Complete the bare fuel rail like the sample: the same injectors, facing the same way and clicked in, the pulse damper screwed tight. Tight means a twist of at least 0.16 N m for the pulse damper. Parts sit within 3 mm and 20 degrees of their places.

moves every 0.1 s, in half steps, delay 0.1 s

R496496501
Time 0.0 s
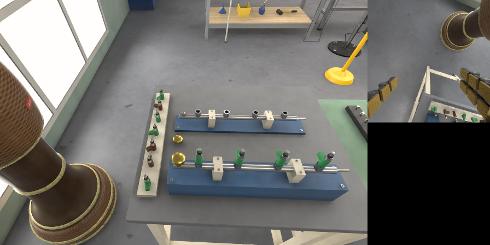C549 R388583283500600499468501595132e335444342

B501500500
B505498500
B511496500
R502498501 B517495500
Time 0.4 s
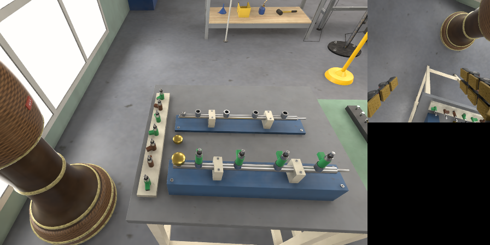C549 R389583283500600499468501595132e336444342

B522494500
B527492500
B532490500
B536489500
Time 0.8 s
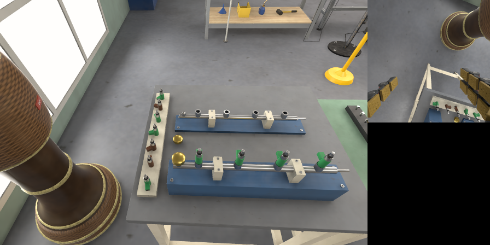C549 R400583284500600499468501595132e345444342

B539488500
B542487500
B544486499
B546485499
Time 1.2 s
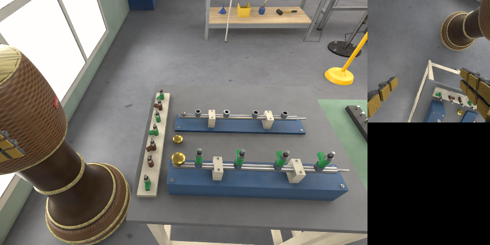C549 R417583284500600499468501595132e362444342

B547485500
B547486500
B546486500
B545486500
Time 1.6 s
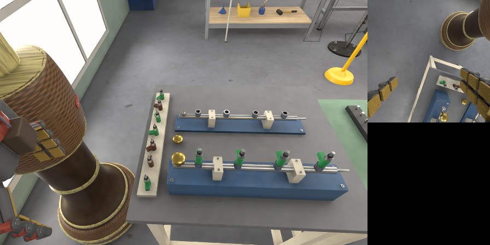C549 R440583284500600499468501595132e387444343

B544486500
B541487500
B537488500
B534490500
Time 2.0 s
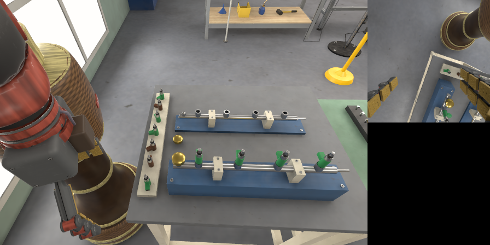C549 R456583284500600499468501595132e401444343

B530491499
B525492499
B519494500
B514496500
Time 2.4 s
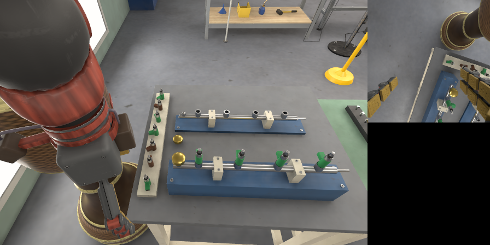C549 R469583285500600499468501595132e416444343

B508497500
hold
hold
hold
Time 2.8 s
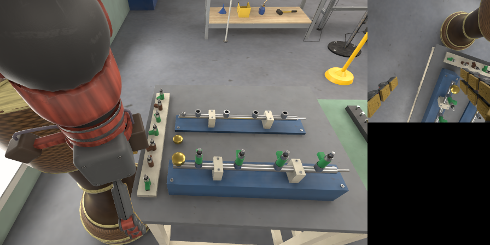C549 R471583284500600499468501595132e418444343

hold
hold
R498504507500492500460
R493514514500480500460
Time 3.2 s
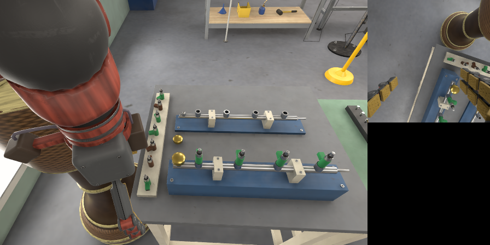C549 R471583285500600499466501594132e419444343

R489536530500458500460
R485560545500438500500
R482590567500420500460
R480610582499410498460
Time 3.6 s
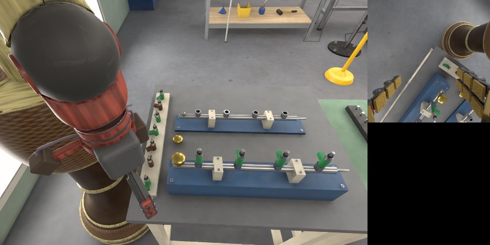C549 R470593292500600499437500578117e420446343

R478622589499406498460
R477618587499406498460
R480598573500412500460
R484574558500426500460
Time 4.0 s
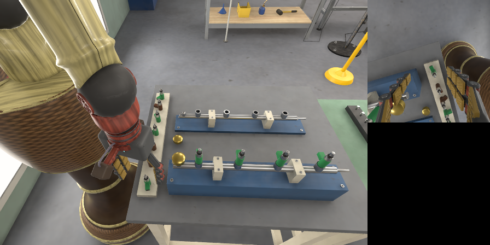C549 R466620311500600499401500513076e432457340

R487546538501448498460
R492524523501470498464
R494508508
R497500503500496500500
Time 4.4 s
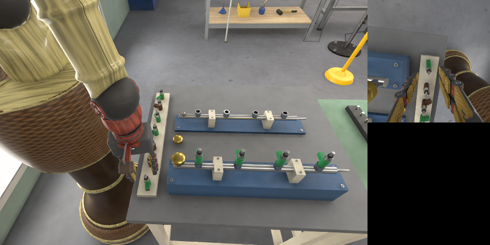C549 R465627317501600500401501487044e435460340

hold
hold
hold
R498498501
R498504501
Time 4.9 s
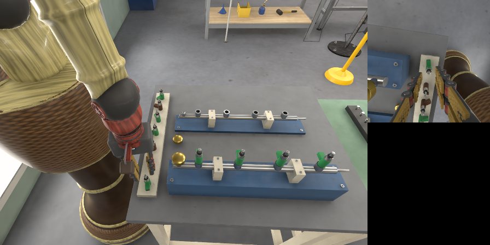C549 R465628317501600500401501486030e435461340

R498518501
R497534503
R496548501
R498552501
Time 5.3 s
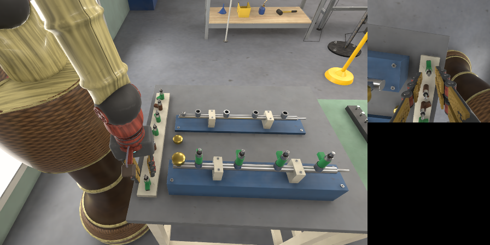C549 R465632317501600500401501486030e438464338

R498550501
R498538501499500498495
R497524503
R496510501
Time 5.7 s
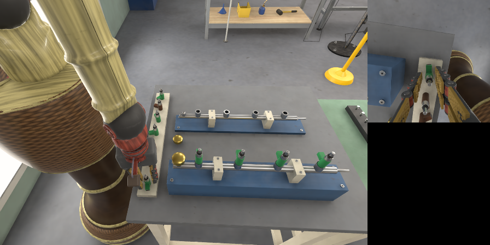C549 R465643317500600501401501486030e443473333

R496502501500500500505
hold
hold
R499496502500500500475
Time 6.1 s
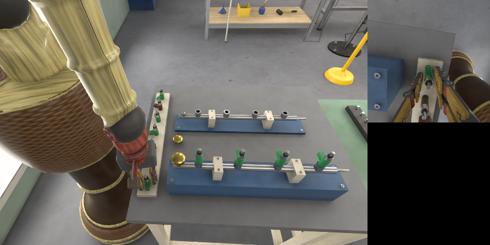C549 R465644317501600501401501486025e444474332

hold
hold
hold
hold
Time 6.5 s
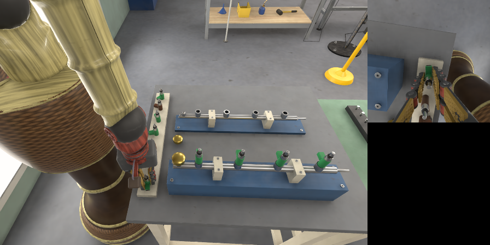C549 R465644317501600501401501486017e444474333

hold
hold
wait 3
R496494501
hold
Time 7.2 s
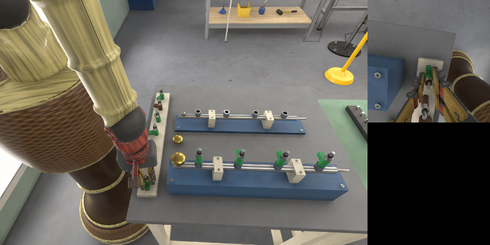C549 R465644317501600501401501486017e444474333

hold
hold
R499490502
R499478502
R498456501
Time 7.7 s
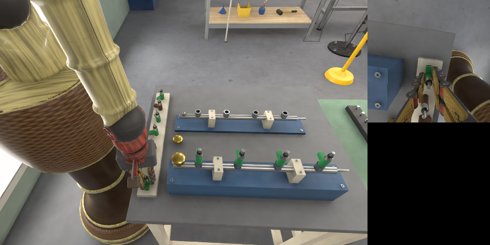C549 R465644317501600501401501486017e443474333

R498434501
R501406502500502500500
R505386505500508500500
R522376513500522500500
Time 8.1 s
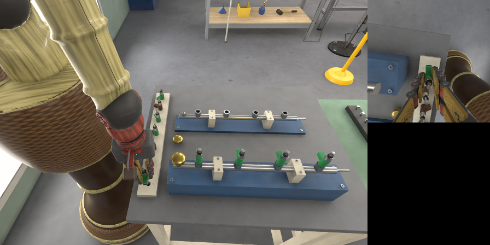C549 R465631317501600500401501487017e437463338

R539382523501536502500
R565400537502556501500
R588422545502574501500
R607448553502584499500
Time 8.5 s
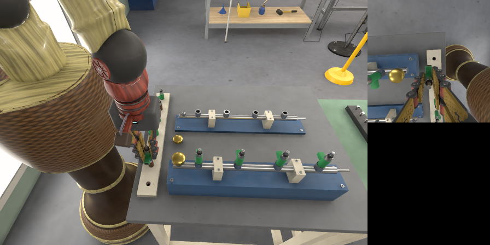C549 R475606323501600499402501519017e428448354

R614470555502588499500
R616486556501590498500
R614494557501590498500
R613498559501588498500
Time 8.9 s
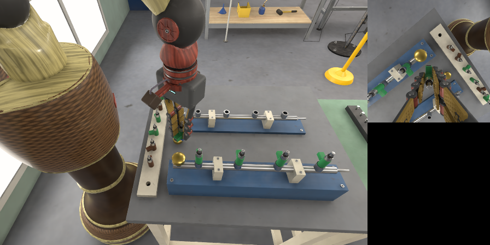C549 R496600331500600499426501568017e436449358

R613500561501588498500
R613498561501590498500
R613498561501590498500
R613496561499590498500
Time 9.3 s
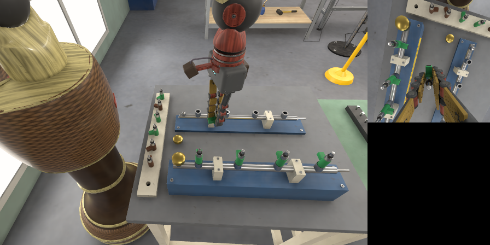C549 R523600344499600499489501599017e453458364

R614498563499590498500
R616500563501590498500
R616506563501588496500
R615520561499588496500
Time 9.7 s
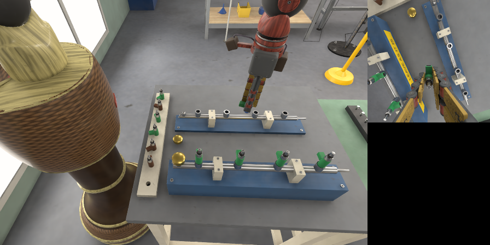C549 R546600357498600499551502586017e467468369

R617538560499590498500
R615560559501590498500
R610574558501586496500
R594574550499578496500
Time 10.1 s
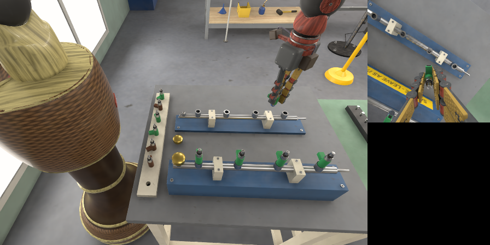C549 R571610369497600500592503538017e483490375

R573564541499566496500
R544544526501546496500
R522524515501526496500
R508506506501512496500
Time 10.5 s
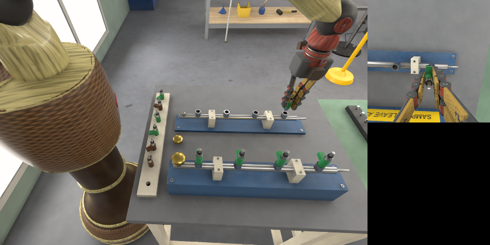C549 R585622376498600500600502498017e491506378

hold
hold
R496502501
R496506501
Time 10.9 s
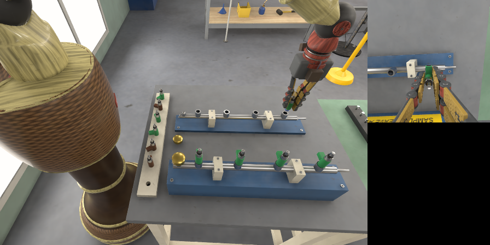C549 R585622376499600500600501495017e491506378

R496508501
R496508501
R494510502
R494512502
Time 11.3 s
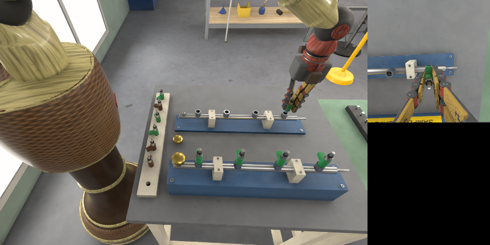C549 R586625376499600500600501495017e491508378

R494514502
R496514501
R496510501
R496506501
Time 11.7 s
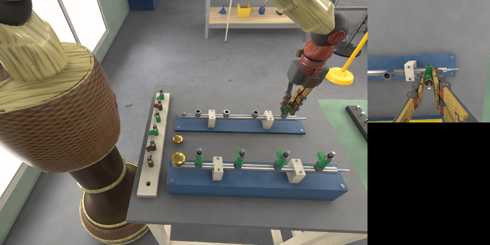C549 R585628376499600500600501495017e492510378

R496506501
R496506501
hold
hold
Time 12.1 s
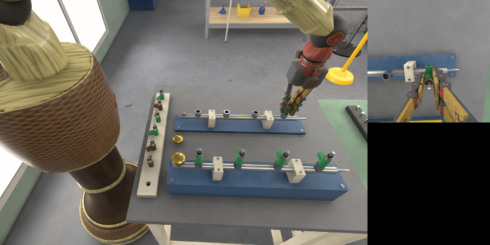C549 R585629376499600500600501495017e492511378

R496502501
R494496500
R494492500
R494488502
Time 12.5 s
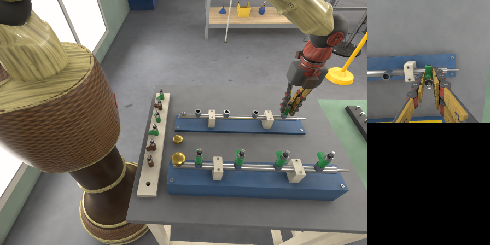C549 R585629376499600500600501495017e492510378

hold
hold
R494490502500500500514
R496494501500500500513
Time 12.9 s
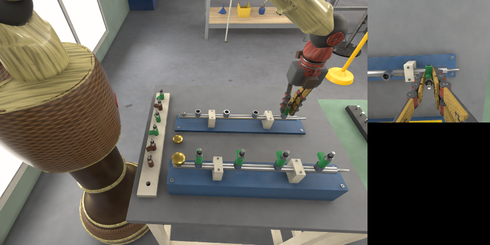C549 R585629376499600500600501495017e492509378

hold
hold
hold
hold
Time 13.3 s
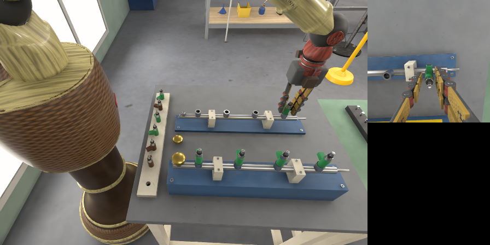C549 R585628376499600500600501495030e492510378

hold
R496494501
R494484502
R496470501
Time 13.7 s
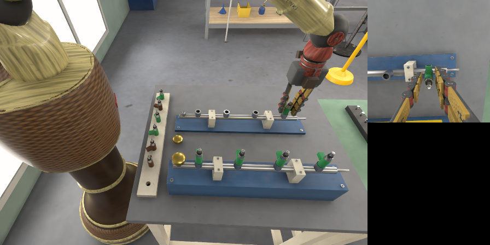C549 R585628376499600500600501495030e492509378

R496444501
R496424501
R488418503500494500500
R475434507499488502500
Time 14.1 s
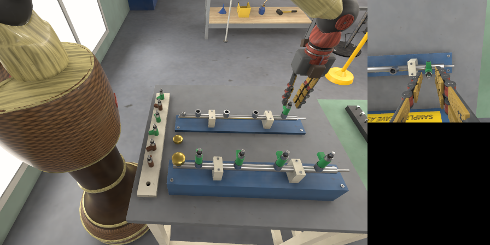C549 R585617376500600500600500496030e490503378

R455460516498476501500
R434480524500464500500
R407492531501448502500
R389494535501438502500
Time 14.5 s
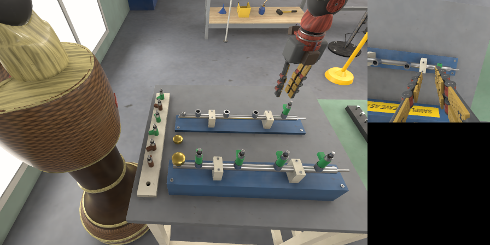C549 R572610381499600500598501522030e481486380

R380494540500432500500
R378494540500430500500
R378496540501428502500
R376498541499428504500
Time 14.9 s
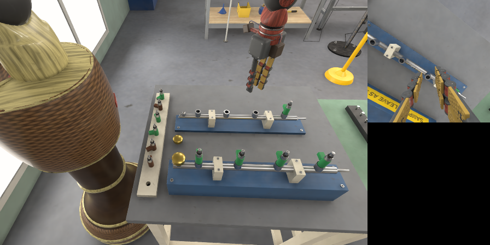C549 R547610389501600499575500567030e468471384

R378500540499428502500
R380498540501428502500
R380498538501428502500
R380496538501430502500
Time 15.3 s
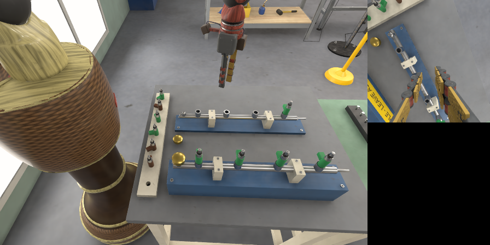C549 R523610397501600499531501595030e455460389

R380496540501430502500
R380496540501428502500
R380504538499428502500
R379514536499430502500
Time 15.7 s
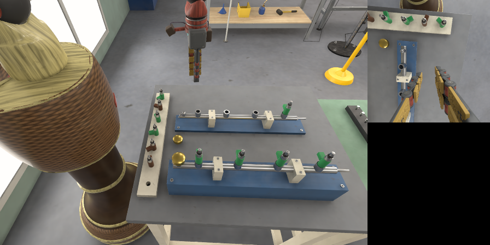C549 R501610404501600499486501599030e445454392

R383534535501432504500
R389552535501434504500
R406562529501444502500
R425560522502456501500
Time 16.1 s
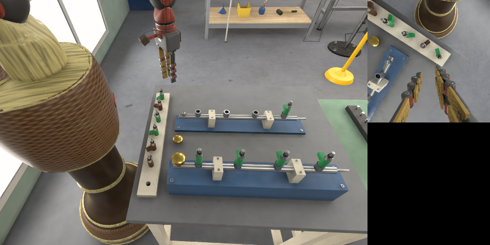C549 R476620413501600498437502578030e438455400

R450544513502472501500
R470524506502486501500
R488508501
R495500497500498500500
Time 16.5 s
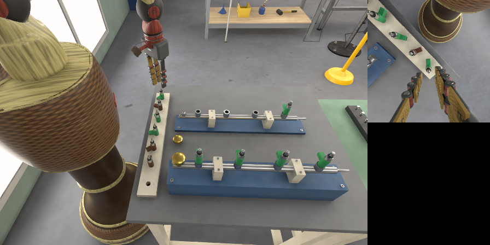C549 R469627416501600499427501569030e439458403

hold
hold
R499512498
R499528498502498499500
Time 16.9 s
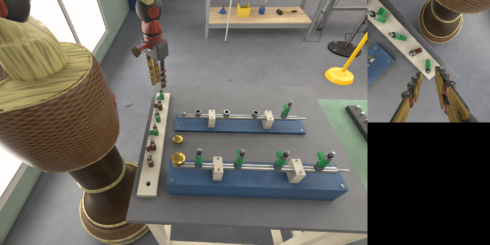C549 R469628416501600499427501568030e440459404

R499544496500496500500
R501550496500494500500
R499552496
R499546498502498499496
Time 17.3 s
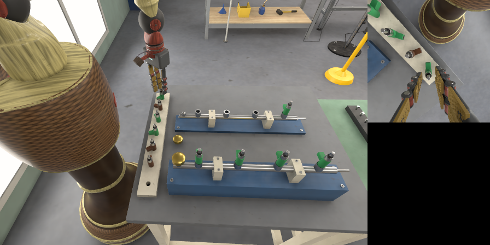C549 R469639415500600499425501566030e448468407

R497532497
R497518497
R499506496499502498506
hold
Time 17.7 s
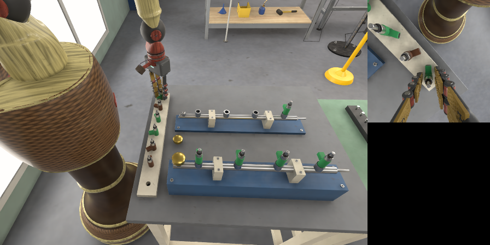C549 R469644415501600499425501566026e451472408

R499496498500500500500
R500496500500500500474
R499498498
hold
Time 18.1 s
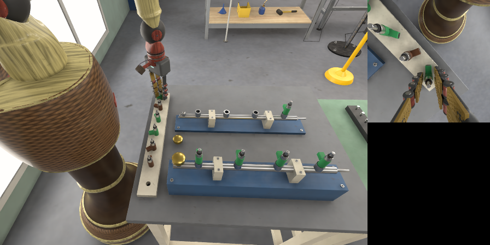C549 R469644415501600499425501566026e451472408

hold
hold
hold
hold
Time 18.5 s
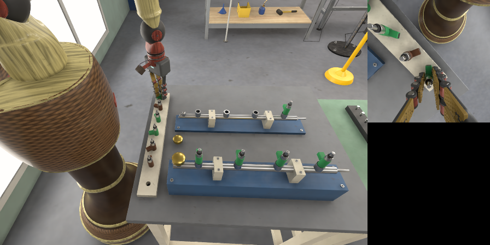C549 R469644415501600499425501566017e451472408

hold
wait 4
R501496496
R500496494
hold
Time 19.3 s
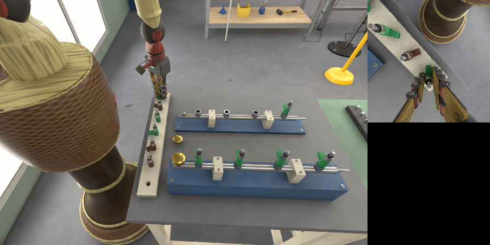C549 R469644415501600499425501566017e451472408

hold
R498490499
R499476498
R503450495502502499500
